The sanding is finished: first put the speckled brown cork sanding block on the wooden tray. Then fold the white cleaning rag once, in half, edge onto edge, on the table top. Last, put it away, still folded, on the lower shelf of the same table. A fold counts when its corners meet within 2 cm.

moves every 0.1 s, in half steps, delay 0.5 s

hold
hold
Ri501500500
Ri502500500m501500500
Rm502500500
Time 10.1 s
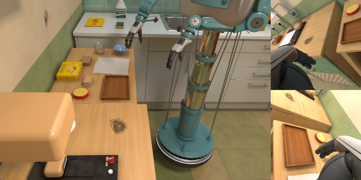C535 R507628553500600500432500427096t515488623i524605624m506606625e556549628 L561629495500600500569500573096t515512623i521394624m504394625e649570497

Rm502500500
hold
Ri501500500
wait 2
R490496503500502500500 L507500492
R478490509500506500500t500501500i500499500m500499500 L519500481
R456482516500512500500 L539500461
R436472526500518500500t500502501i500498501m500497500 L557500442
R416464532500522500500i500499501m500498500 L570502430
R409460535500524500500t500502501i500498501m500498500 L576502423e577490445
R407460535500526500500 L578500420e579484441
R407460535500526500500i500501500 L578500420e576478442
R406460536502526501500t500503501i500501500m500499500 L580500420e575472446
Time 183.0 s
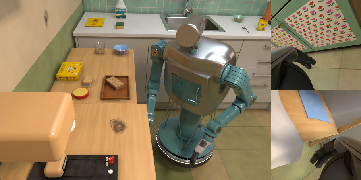C535 R529791529521597511455499589040t515519625i524574626m506574625e546710562 L607768449500600500569500573096t515512623i521394624m504394625e680689499

R516530474509498474500
R514524478507498479500
R510516484505498485500e479486441
R505508493503500492500e482490468
Re491496488
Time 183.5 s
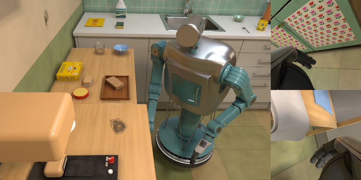C535 R537798523542589520454501589040t515519625i524574626m506574625e545711547 L607768449500600500569500573096t515512623i521394624m504394625e680689499

R500500500500500500500
hold
hold
R496496505499504504500
R493488512499506510500
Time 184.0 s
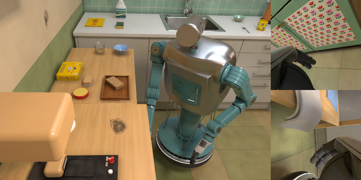C535 R540801520551582525453503588040t515519625i524574626m506574625e540708534 L607768449500600500569500573096t515512623i521394624m504394625e680689499

R487476523495512519500
R482468526493516525500
R478464532494518530500
R474464531495520532500
R459470526493518531500
R441480517494518530500
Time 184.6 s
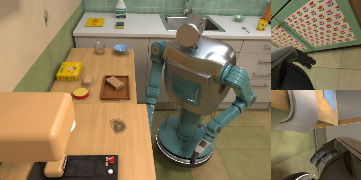C535 R539799521548585522456501590040t515519625i524574626m506574625e541709538 L607768449500600500569500573096t515512623i521394624m504394625e680689499

R427492508496516524500
R422500499497512520500
R418502496496510518500
R420502497496510518500
R420504497496510518500
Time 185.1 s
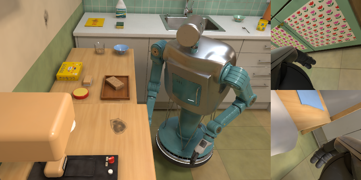C535 R528791528523597509473498596040t515519625i524574626m506574625e544710559 L607768449500600500569500573096t515512623i521394624m504394625e680689499

R424504498496510518500
R441508498497508514500
R461514497499504510500
R480520497498502506500
R492520499
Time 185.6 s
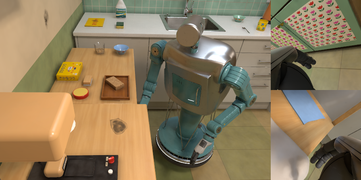C535 R508791528509599504483497598040t515519625i524574626m506574625e537710558 L607768449500600500569500573096t515512623i521394624m504394625e680689499

R496522501
R498522499
R500522500
R500520500
R500512500
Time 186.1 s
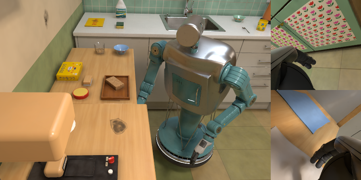C535 R496795527500600502488498599040t515519625i524574626m506574625e532709552 L607768449500600500569500573096t515512623i521394624m504394625e680689499

R502506501
Rt501500500
hold
hold
Ri500500499
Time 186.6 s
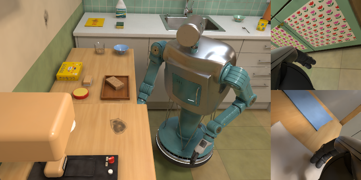C535 R496800527500600502488498599040t514519625i524574626m506574625e531709549 L607768449500600500569500573096t515512623i521394624m504394625e680689499

hold
Rt502500500
hold
hold
R494506500500496500500
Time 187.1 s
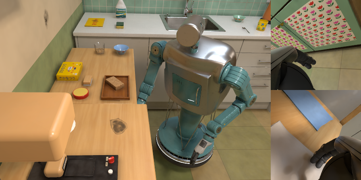C535 R496800527500600502488498599040t514519624i524575626m506574625e531709549 L607768449500600500569500573096t515512623i521394624m504394625e680689499

R486506497500492500500i500499501
R479506494500488500500
R477504494502486501500m501501500
R476504496500484500500t503499500
R476506496500484500500
R476506496500486500500t504499501
R476506496499486502500
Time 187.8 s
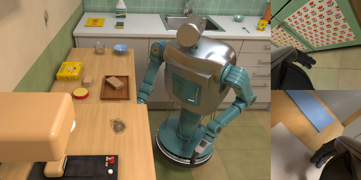C535 R494800527500600501483499599039t514520624i524574625m506574625e530709548 L607768449500600500569500573096t515512623i521394624m504394625e680689499

R474504495499484502500
R476506496500484500500m500501501
R479506494500486500500t504500500
R482506496500490500500e484496496
R486506497500494500500
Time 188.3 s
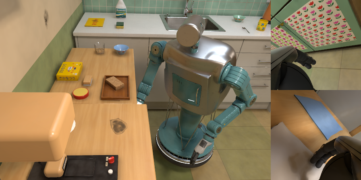C535 R488800525500600502470498595040t514519624i524574626m507574625e527708548 L607768449500600500569500573096t515512623i521394624m504394625e680689499

Ri501500499
Rt504500500m500502500
hold
hold
R498506499500494500500m499502501
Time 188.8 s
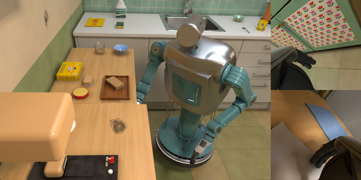C535 R483800524500600502460498592040t515519624i524574626m507574625e524707548 L607768449500600500569500573096t515512623i521394624m504394625e680689499

R496506499500488500500i500500501
R493504495502480501500
R489506494501476503500
R488506492499472502500t502500501
R488506492500470500500
R490506492500468500500m501501501
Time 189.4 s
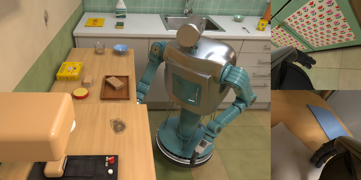C535 R483800524500600501459499591040t516519624i524574625m506574625e524707548 L607768449500600500569500573096t515512623i521394624m504394625e680689499

R490506492500466500500
R490506492500464500500t502499500
R492506493500462500500i499500500
R494506494500462500500t502498500
R496506494500462500500m501503500
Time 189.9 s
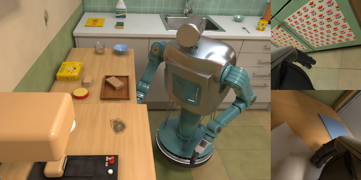C535 R480800522499600502438498578039t516520625i524575626m506575625e523707552 L607768449500600500569500573096t515512623i521394624m504394625e680689499

R496506494500464500500
R495506496500468500500t501498500i501499499
R497506497500474500500t500498500m500503500
R500506500500482500500
R502506501t499499500
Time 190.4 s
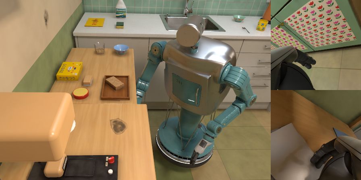C535 R478800520498600501416498554039t516520624i523575626m506573626e522706559 L607768449500600500569500573096t515512623i521394624m504394625e680689499

R502506501500496500500t499500500i500501500m500502500
Rt499504499i500499500m500499500
Rt499508499i500497500m500496500
Rt499510499i500496500m500495500
Ri499496500
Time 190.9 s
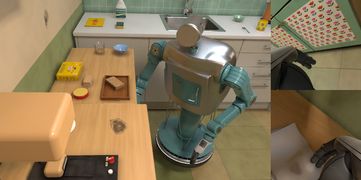C535 R477800519498600501406498535040t517519624i524574625m507574625e520705563 L607768449500600500569500573096t515512623i521394624m504394625e680689499

Rt500507499i499496500m499496499
Rt500507499i500496500m499496499
Ri500495500
R501500503t500504499i500496499m500498500
R503488503t500502500i500497500e491494514
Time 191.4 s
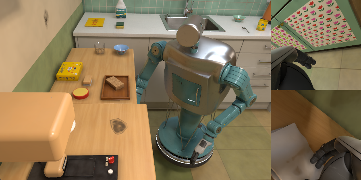C535 R477800519498600501406498533032t516525623i524572625m507572625e520705563 L607768449500600500569500573096t515512623i521394624m504394625e680689499

R505476504t500501500m500500501
R508466503t500499501i500499500
R516466510499496502500t499498501i500501500m500501501
R534472523501490504500t499495500i500504500m500503500
R550476537502486507500t500494500i500504500m500504500
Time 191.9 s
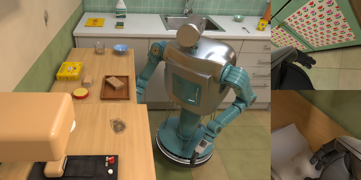C535 R477799519498600501406498533026t516528623i524570625m506568624e520705564 L607768449500600500569500573096t515512623i521394624m504394625e680689499

R563480544503482510500t500489500i500509500m500510500
R570482548503480510500t500495500i500503500m500504500e518482562
R573482552502478511500t500492500i500507500m500507500e516478561
R570480555500476511500t500496500i500503500m500503500e514474560
R567480556500472511500t500492500i500507500m500507500e513470560
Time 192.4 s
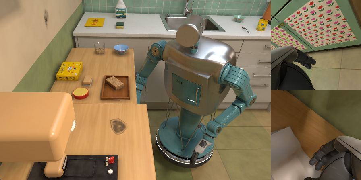C535 R482792523496600501404496529030t515525624i524571625m506570625e521702576 L607768449500600500569500573096t515512623i521394624m504394625e680689499

R563478556500468513500t500497500i500503500m500503500
R557478554500466513500t500494500i500506500m500506500
R551478552498466512500t500497500i500503500m500503500
R549480554498466512500t500494500i500506500m500506500
R549480552499466510500t500497500i500503500m500503500
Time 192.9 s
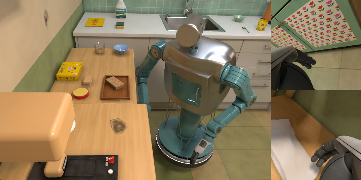C535 R498787534487599501402487512048t515515624i524579625m506579625e524698589 L607768449500600500569500573096t515512623i521394624m504394625e680689499

R546480549499468510500t500495500i500505500m500505500
R538484541499472510500i500503500m500503500e493476519
R527488531500480506500t500496500i500503500m500503500
R515494518499488504500
R507498509
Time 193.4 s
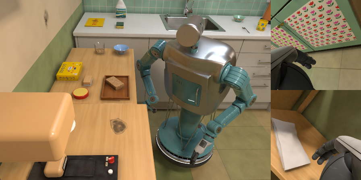C535 R513780550476597494405475479064t515507624i524587625m506587625e526687604 L607768449500600500569500573096t515512623i521394624m504394625e680689499

hold
hold
hold
hold
hold
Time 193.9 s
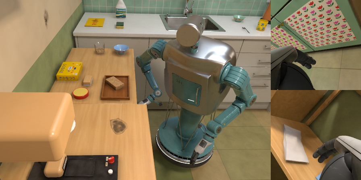C535 R521777558472595487413469462073t515503624i524591625m506591625e525683607 L607768449500600500569500573096t515512623i521394624m504394625e680689499

hold
hold
hold
hold
hold
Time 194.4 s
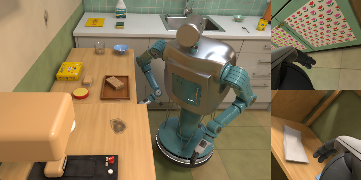C535 R521777558472595487413469462074t515502624i524591625m506591625e525683607 L607768449500600500569500573096t515512623i521394624m504394625e680689499

hold
hold
hold
hold
hold
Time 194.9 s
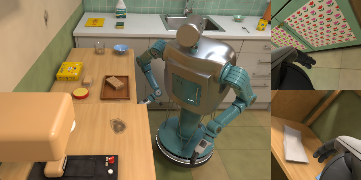C535 R521777558472595488413469462074t515502624i524591625m506591625e525683607 L607768449500600500569500573096t515512623i521394624m504394625e680689499

done
